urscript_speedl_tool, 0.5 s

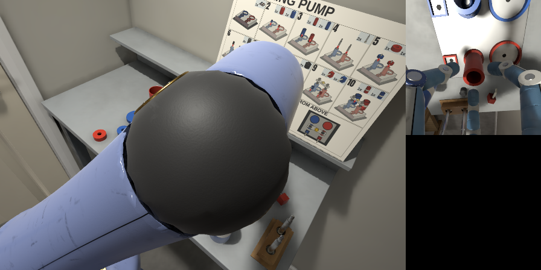R 116 464 384, 0 100 0, 96 0 27, 46, tips 0 -30 146, 27 15 146, -27 16 147. Base. Camera 589, 6 73 68, 100 -8 0

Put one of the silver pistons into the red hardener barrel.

speedl(in_tool([-0.112, 0.043, -0.069, 0.01, 0.00, 0.28]), a=5)
rq_move(174)
set_thumb([0.000, 0.000, 0.000])
set_index([0.000, 0.000, 0.000])
set_middle([0.000, 0.000, 0.000])
set_base([0.000, 0.000, 0.000])
